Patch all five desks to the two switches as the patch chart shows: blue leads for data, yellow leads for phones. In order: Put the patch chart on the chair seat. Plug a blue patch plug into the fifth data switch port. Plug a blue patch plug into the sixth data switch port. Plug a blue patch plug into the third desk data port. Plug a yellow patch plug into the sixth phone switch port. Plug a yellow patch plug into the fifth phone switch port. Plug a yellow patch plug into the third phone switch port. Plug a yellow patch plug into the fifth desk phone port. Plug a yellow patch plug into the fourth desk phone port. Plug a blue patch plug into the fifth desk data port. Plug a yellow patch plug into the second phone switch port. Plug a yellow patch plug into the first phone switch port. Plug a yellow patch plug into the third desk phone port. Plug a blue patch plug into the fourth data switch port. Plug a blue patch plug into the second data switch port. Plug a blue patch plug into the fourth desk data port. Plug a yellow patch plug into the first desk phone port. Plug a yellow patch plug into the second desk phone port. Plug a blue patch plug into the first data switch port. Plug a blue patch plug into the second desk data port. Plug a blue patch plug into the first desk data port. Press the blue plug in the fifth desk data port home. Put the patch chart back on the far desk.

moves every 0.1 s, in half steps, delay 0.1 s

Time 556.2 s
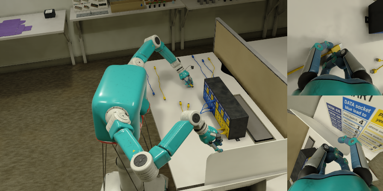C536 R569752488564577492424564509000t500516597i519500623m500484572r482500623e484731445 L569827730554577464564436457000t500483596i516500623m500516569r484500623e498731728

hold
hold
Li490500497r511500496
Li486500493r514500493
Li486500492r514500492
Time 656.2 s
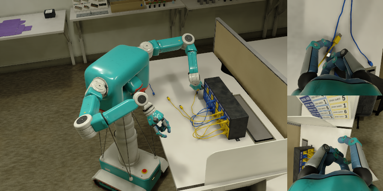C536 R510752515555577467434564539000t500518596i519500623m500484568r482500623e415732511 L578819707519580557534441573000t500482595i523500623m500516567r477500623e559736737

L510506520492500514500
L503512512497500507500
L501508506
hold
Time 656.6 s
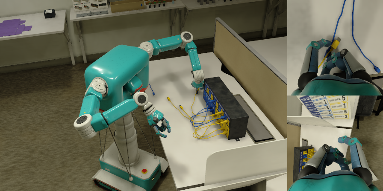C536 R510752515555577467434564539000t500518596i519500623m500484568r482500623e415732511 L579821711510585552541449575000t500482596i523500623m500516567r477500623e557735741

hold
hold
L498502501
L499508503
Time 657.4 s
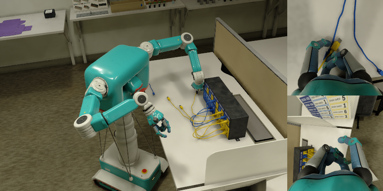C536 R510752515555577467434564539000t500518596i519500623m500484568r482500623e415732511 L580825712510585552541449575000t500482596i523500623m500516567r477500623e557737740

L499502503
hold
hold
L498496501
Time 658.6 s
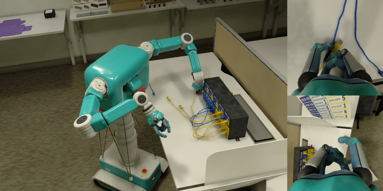C536 R510752515555577467434564539000t500518596i519500623m500484568r482500623e415732511 L580826713510585552541449575000t500482596i512500620m500516567r488500620e557738741

hold
hold
L495470496501502497500
L487442487503504493500
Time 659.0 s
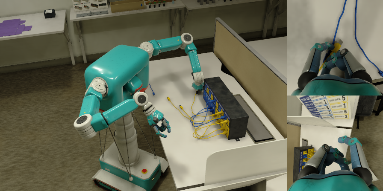C536 R510752515555577467434564539000t500518596i519500623m500484568r482500623e415732511 L580826713510585552541449575000t500482596i512500620m500516567r488500620e557738741

L466426460507512484500
L444426431509520476500e517478462
L440432408506528475500
L447440396505530481500
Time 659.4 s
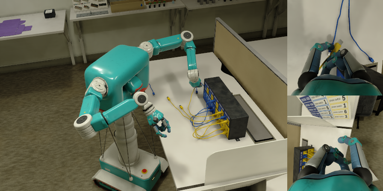C536 R510752515555577466434564539000t500518596i519500623m500484568r482500623e415732511 L573812704524581554542441569000t500482596i512500620m500516567r488500620e559732738

L456446391504532491500
L465452388502532496500e520490402
L474454387500534500500e510468392
L480458386500536500500e501450390
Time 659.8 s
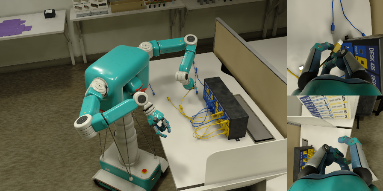C536 R510752515555577466434564539000t500518596i519500623m500484568r482500623e415732511 L564801680544576548551435557000t500482596i512500620m500516567r488500620e564732718

L490466382500536500500e491454391
L500472379500538500500e486470406
Re502506499 L509480378498538501500e485488420
L519484377499540503500e483496429
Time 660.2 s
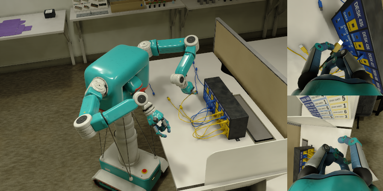C536 R510752515555577466434564539000t500518596i519500623m500484567r482500623e415732511 L562794654555576534565435540000t500482595i512500620m500516567r488500620e562723695

L539496383499540503500e486500445
L556516403499536505500e492516463
L573522435499528505500e499524491
L575524469498518504500e507530512
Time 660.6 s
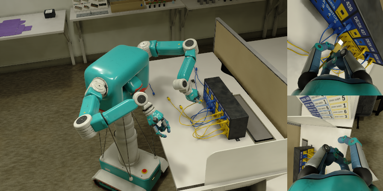C536 R510752515555577467434564539000t500518596i519500623m500484568r482500623e415732511 L571794629560578518575437520000t500482596i512500620m500516567r488500620e559723682

L559522497499510503500
L540512509
L521506508
hold
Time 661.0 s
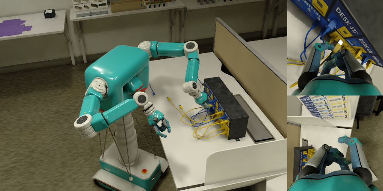C536 R510752515555577467434564539000t500518596i519500623m500484568r482500623e415732511 L583798625559579512578439514000t500482596i512500620m500516567r488500620e561728685

hold
hold
hold
L509496507500498500500
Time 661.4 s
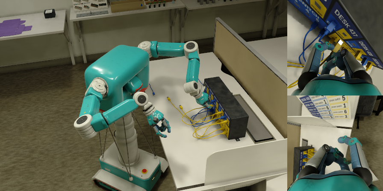C536 R510752515555577467434564539000t500518596i519500623m500484568r482500623e415732511 L584799625560579512578439514000t500482596i512500620m500516567r488500620e561728685

L519494508
L519494508500498500500
L515494505
L511494503
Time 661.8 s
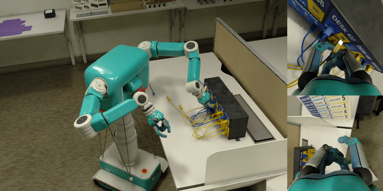C536 R510752515555577467434564539000t500518596i519500623m500484568r482500623e415732511 L588799627559579513578439514000t500482596i512500620m500516567r488500620e561728686

L508494502
L507496503
L505496501
L504496502
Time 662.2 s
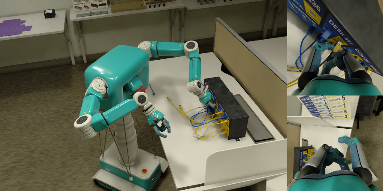C536 R510752515555577467434564539000t500518596i519500623m500484567r482500623e415732511 L590799627559579513578439515000t500482595i512500620m500516567r488500620e561728687

hold
hold
hold
L503496501
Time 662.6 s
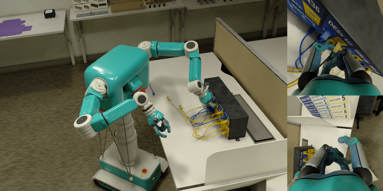C536 R510752515555577467434564539000t500518596i519500623m500484568r482500623e415732511 L590799627559579513578439514000t500482596i512500620m500516567r489500620e561728687

L505496501
L509498504
L512498504
L512498504
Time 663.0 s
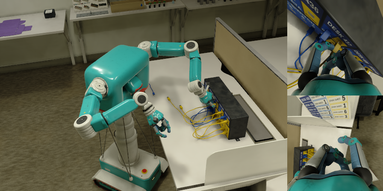C536 R510752515555577467434564539000t500518596i519500623m500484568r482500623e415732511 L591799627559579513578439514000t500482596i512500620m500516567r489500620e561728687

L515498505
L517498506
L519498508
L516498507
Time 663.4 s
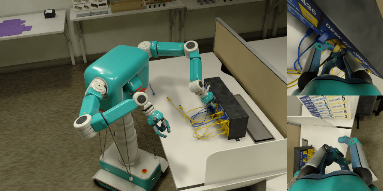C536 R509752515555577467434564539000t500518596i519500623m500484568r482500623e415732511 L592799627559580513578440514000t500482596i512500619m500516567r489500619e561729688

hold
L505496504
L499496503
L497496502
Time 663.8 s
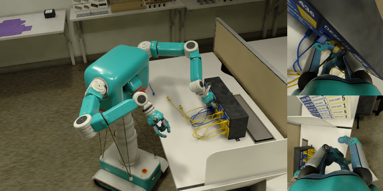C536 R509752515555577467434564539000t500518596i519500623m500484568r482500623e415732511 L593799628559580513578439514000t500482596i512500619m500516567r488500619e562729688

hold
L499496503
hold
Li502500499r498500499
Li507500499r493500499
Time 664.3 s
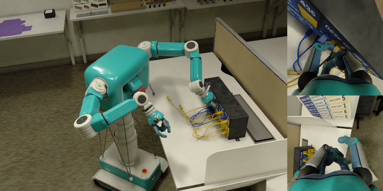C536 R510752515555577467434564539000t500518596i519500623m500484568r482500623e415732511 L593799628559579513578439514000t500482596i512500619m500516567r488500619e561729688

hold
Li507500499r493500499
Li507500499r493500500
Li507500499r496500500
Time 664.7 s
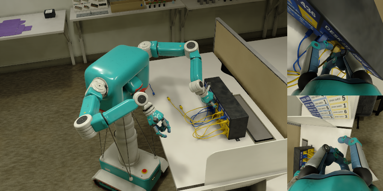C536 R510752515555577467434564539000t500518596i519500623m500484568r482500623e415732511 L593799628559579513578439515000t500482596i517500617m500516567r481500618e561729688

Li509500501r499500500
Li512500503r501500500
Li510500504
Li505500504
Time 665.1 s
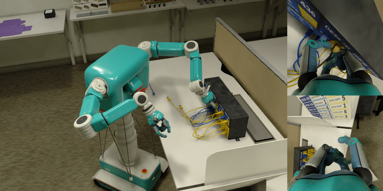C536 R510752515555577467434564539000t500518596i519500623m500484567r482500623e415732511 L593799628560579513578439514000t500482596i523500617m500516567r479500618e561729688

Li500500503
Li496500502
Li494500501
L496498500i495500501
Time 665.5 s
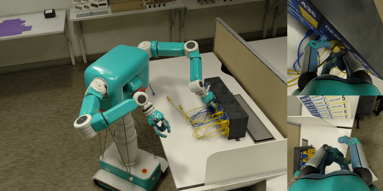C536 R510752515555577467434564539000t500518596i519500623m500484568r482500623e415732511 L593799628559579513578439514000t500482596i520500619m500516567r479500618e561729688

L476486496
L450472490499502503500i502500501
L422456486498504508500i503500501r501500502
L407452493498510513500i502500502r503500502
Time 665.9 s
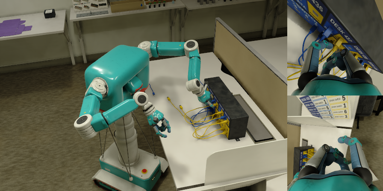C536 R510752515555577467434564539000t500518596i519500623m500484567r482500623e415732511 L585795626558580513579441514000t500482596i518500620m500516567r479500618e561727687

L431464532499526510500i500500502r504500501
L465482577499542505500i499500502r503500502e513466604
L491494601499550503500i499500502
L502500604499552503500r500500503
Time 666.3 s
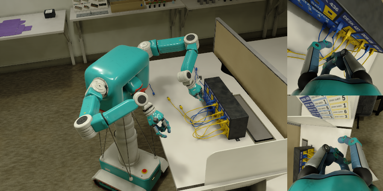C536 R510752515555577467434564539000t500518596i519500623m500484568r482500623e415732511 L573790636555584499584445495000t500482595i519500622m500516567r482500621e562720698

L504510596501552502500
L502518590500552500500
L504522584500552500500e461496626
L504524581500552500500
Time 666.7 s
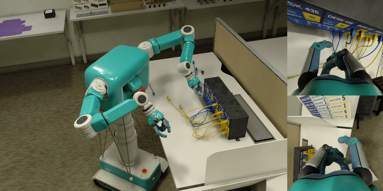C536 R510752515555577467434564539000t500518596i519500623m500484568r482500623e415732511 L574793656549584478576446463000t500482596i518500623m500516567r482500623e560719729

L503526580500552500500
L502526581498552501500
L503524582498552501500
L501522579497550499500
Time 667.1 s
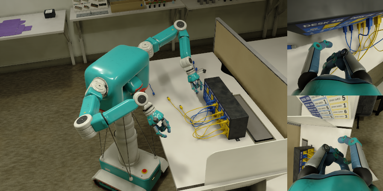C536 R510752515555577467434564539000t500518596i519500623m500484567r482500623e415732511 L574799673537584461557446438000t500482596i518500623m500516567r482500623e548718753

L500516563497542499500
L502512550499534498500
L502510543499530498500
L502510543499528498500
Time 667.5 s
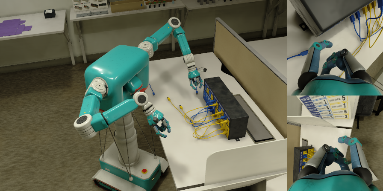C536 R510752515555577467434564539000t500518596i519500623m500484568r482500623e415732511 L575803685524583450536445425000t500482596i518500623m500516567r482500623e537716764

L502510543499526498500
L503512545499524498500
L503510545497524499500
L502510546497526499500
